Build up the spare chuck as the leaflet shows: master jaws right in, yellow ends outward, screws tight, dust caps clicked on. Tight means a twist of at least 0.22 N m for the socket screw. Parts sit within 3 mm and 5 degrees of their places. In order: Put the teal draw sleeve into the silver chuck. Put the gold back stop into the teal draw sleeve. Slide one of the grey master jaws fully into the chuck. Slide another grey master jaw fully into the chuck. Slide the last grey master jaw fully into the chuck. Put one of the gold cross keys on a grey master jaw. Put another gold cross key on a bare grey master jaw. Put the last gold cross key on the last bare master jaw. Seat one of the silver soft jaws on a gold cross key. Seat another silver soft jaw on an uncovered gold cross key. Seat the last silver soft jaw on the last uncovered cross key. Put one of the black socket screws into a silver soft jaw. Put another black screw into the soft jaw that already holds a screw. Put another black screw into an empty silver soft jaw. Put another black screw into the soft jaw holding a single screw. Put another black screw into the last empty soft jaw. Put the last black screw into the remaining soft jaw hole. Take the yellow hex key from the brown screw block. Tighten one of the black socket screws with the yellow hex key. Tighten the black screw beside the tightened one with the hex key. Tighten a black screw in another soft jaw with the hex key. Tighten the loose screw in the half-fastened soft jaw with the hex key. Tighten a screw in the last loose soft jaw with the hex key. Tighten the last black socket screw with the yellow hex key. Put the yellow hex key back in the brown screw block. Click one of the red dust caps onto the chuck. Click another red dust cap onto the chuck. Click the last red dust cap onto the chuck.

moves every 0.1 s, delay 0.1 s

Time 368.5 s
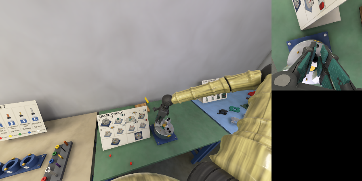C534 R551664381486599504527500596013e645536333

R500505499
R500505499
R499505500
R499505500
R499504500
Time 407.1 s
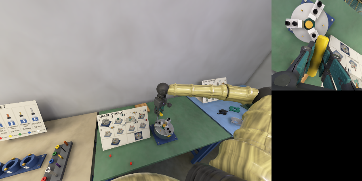C534 R548642381501600500413501451020e655565330

R500499500500547500500
R500499500499551500500
R500499499500552500500
R500499498500552500500
R500499499500552500500e502504498
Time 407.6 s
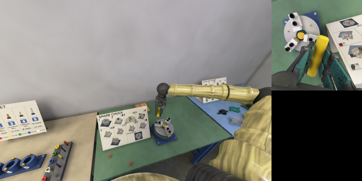C534 R548642381500600500407500537020e655565330

R500499499500551500500
R499499499500551500500
R499499499500552500500
R499499499500552500500
R499499498500552500500
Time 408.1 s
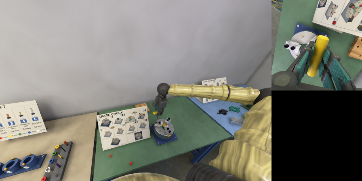C534 R548641381500600500469500595020e656565330

R499499498500552500500
R499499499500552500500
R499499499499551500500
R499499499499551500500e500502500
R498499499500552499500
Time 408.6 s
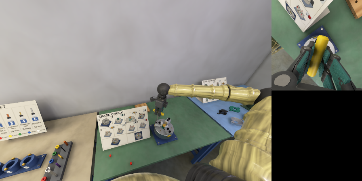C534 R548641380500600500568500573020e656565329

R498499499500552499500
R498499499499552500500
R499499499499552500500
R499500499500552500500
R499500500499552499500
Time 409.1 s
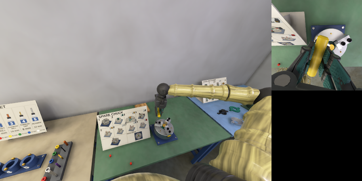C534 R548642380500600500599500484020e655565330

R499499500499551499500e499501502
R499499500499551500500
R499499500499552500500
R499499500499552500500
R499499500499552499500
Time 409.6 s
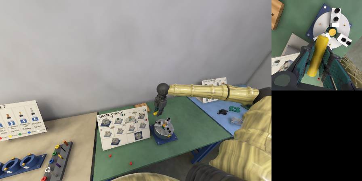C534 R547642381500600500543500410020e655565330

R499499500500546499500
R499497499500523500500
R499494499500500500500
R499493499500485500500
R499496499500469500500
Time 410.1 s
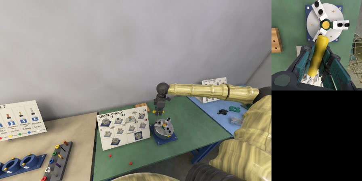C534 R547640381500600500500500400020e655565330

R499499499500455500500
R500499499500449500500
R500499499500449501500
R500499498500449501500
R500499498500449500500e502505499
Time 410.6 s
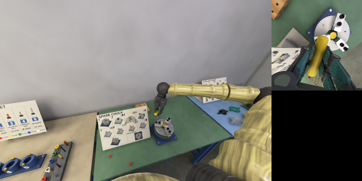C534 R548640381500600500569500427020e655564330

R500499499500449500500
R500500499500449500500
R500500499501448500500
R500499499501448500500
R500499500500449500500
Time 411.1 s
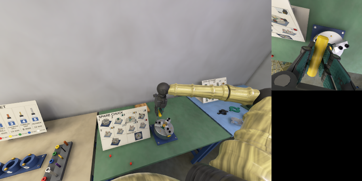C534 R548640380500600500597500525020e656566330

R500499500500449500500
R500499501500448501500
R500499500500448501500
R500499500500449500500
R500499500500449500500
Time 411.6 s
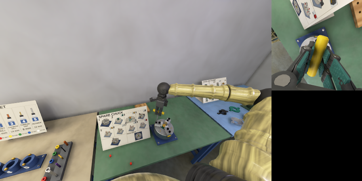C534 R548640381500600500534500594020e656566329

R500500501500448500500
R500500500500448500500
R499499500500449500500
R499499500500449500500
R499499500500448501500e501503499
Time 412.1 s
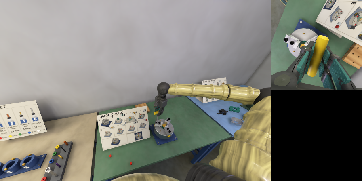C534 R548640381500600500442500582020e655565330

R499499500501448501500
R499500500501449500500
R498499500500449500500
R498499500500449500500
R498499500500448500500
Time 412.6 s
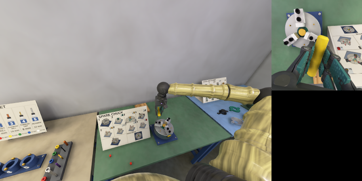C534 R548640381500600500400500499020e655565330

R499500499500451500500
R499499499500468500500
hold
R499499500500498500500
hold
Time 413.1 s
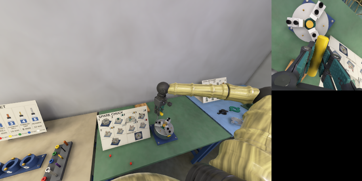C534 R548640381500600500417500445020e655564330

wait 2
R500500499
R500501499
R500503500
R499504500501501500500
R499503500500505500500
